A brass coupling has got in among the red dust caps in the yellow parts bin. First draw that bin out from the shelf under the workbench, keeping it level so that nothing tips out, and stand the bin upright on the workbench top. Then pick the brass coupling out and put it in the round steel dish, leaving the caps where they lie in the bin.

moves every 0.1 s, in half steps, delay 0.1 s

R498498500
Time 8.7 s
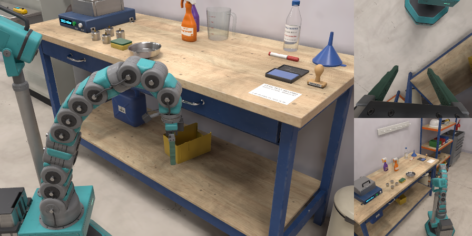C528 R490685514500600500497500600080e431621523

R498502498
R500514498e500516500
R500530498e500534500
R498544500e500544500
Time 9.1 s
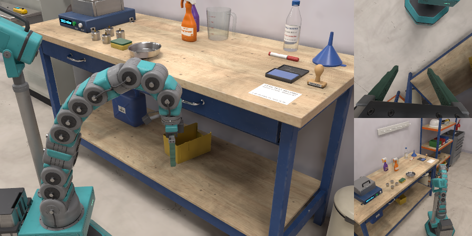C528 R490689514500600500497500600080e431625523

R498552500e498546498
R500546500e500544498
R500540498e500540500
R498536500e500538502
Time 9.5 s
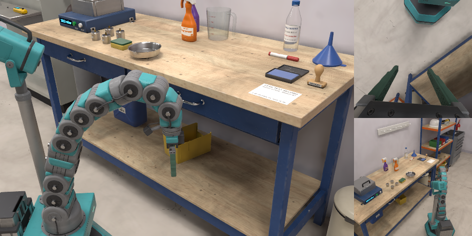C528 R490700514500600500497500600080e431634523

R498536500e500540500
R500538500e500540500
R500538498e500538500
R498528498e502536500
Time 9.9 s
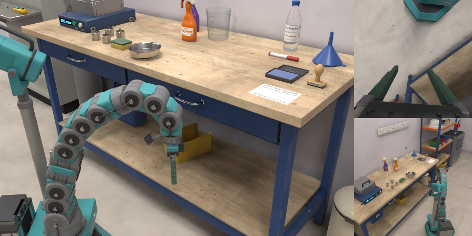C528 R490708514500600500497500600080e431643523

R498514498e502530502
hold
hold
R498498500
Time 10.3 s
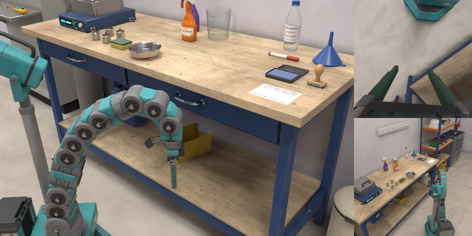C528 R490710514500600500497500600080e431646523

hold
R498498500500500500480
R499502510498492498500
R499508524496482497500
R501514540493472495500
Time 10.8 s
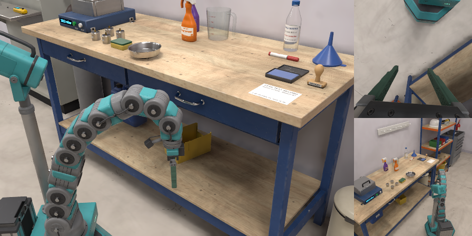C528 R490711516501600499492502600080e430646525

R503518552491464495500
R502520560489460493500
R502522562489458491500
R502520562489458491500
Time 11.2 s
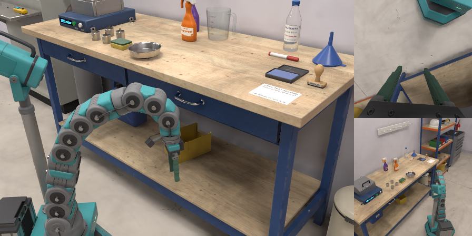C528 R490716528506599492466510593060e425645535

R504522562489458493500
R506522562491458491500
R502524562491458491500
R502520562489458491500
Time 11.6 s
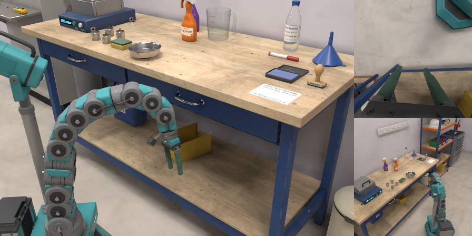C528 R491721542516598487439520576060e420646545

R502520562489458491500
R502522564491458491500
R502520566491458491500
R502524566489458491500
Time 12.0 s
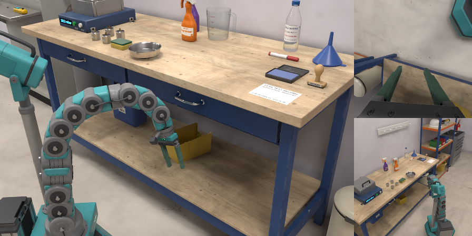C528 R492725554525596485422530555060e416647552

R504522566489458491500
R502520566489458491500
R503522568489458491500
R501522568489458491500
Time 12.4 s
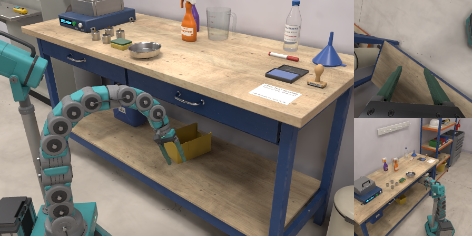C528 R492731571537592486410539520060e411650562

R501520570491458491500
R499520571489458491500
R501520572489458491500
R499522573489458491500
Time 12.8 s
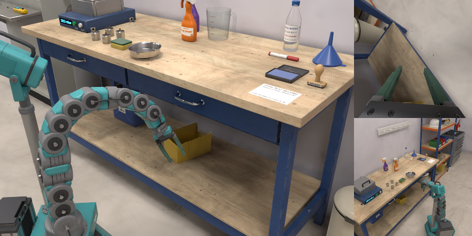C528 R493737587547588490412545487060e409653570

R501520574489458489500
R499520575489458489500
R500520577489458491500
R498522577487458492500
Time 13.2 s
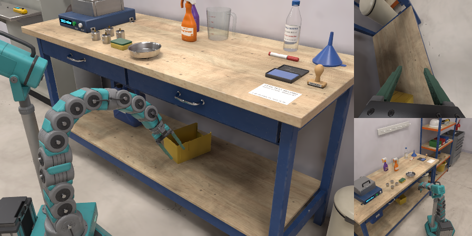C528 R493741604555584498425549456060e407657577

R498522581487458490500
R498522581487460490500
R498522581487460490500
R498520583486458488500
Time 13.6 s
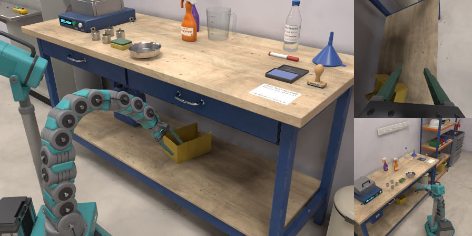C528 R492747622560580507446546430060e407662586

R496520583486460488500
R497520587486460488500
R498518591486460488500
R498516591484460486500
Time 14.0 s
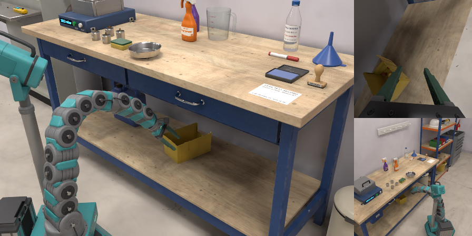C528 R491751641564575516474541412060e408667597

R498516595484460486500
R499514599484462484500
R499512601486462484500
R499514603484462484500
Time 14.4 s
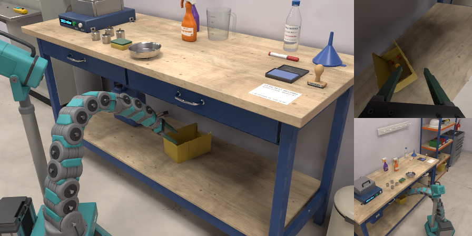C528 R491755662565571525505529404060e409674608

R502508607484462482500
R502504611484462482500
R504506610484462482500
R505500600488466483500
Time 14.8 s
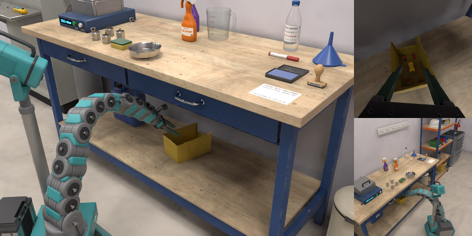C528 R490758686565568534535513407060e413682621

R504500582490474485500
R504496560493480489500
R505498542495486493500
R503494524499492494500
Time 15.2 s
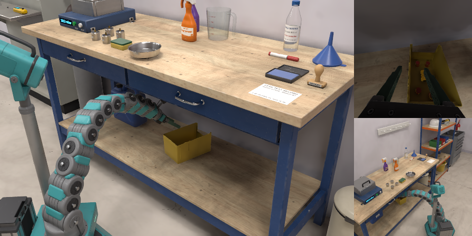C528 R491759702564566540551502414060e416687627

hold
hold
hold
hold
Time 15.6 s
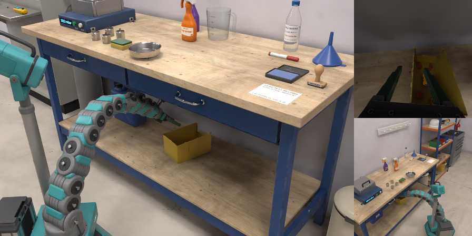C528 R491759705564564542554500416060e416689628

hold
R500496498
R500494498
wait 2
R511516505500500500476
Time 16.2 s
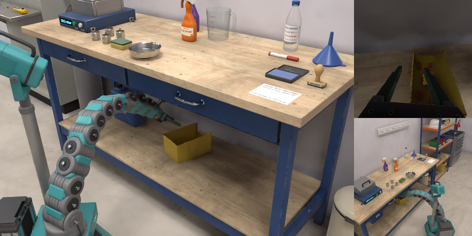C528 R491758705564564542554500416060e416688628

R524536511
R534556516
R537560520
R533548518
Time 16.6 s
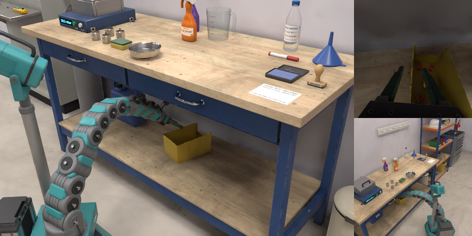C528 R497768708564565541554500416041e423698633

R524536515
R517524510
R511514507
R504504503
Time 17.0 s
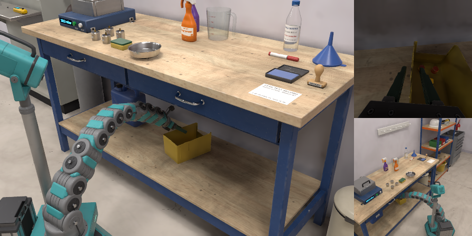C528 R502776711564565541554500416036e426705635

hold
hold
R500498500500500500464
hold
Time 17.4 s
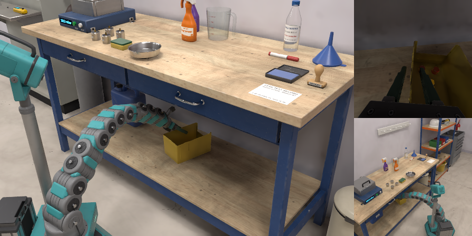C528 R502777711564565541554500416036e427705635

hold
hold
hold
hold
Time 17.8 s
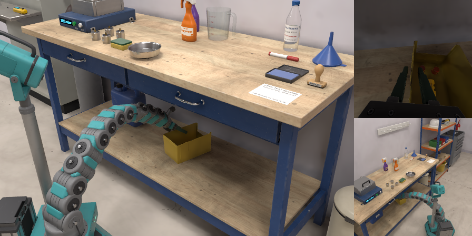C528 R502777711564565541554500416017e427705635

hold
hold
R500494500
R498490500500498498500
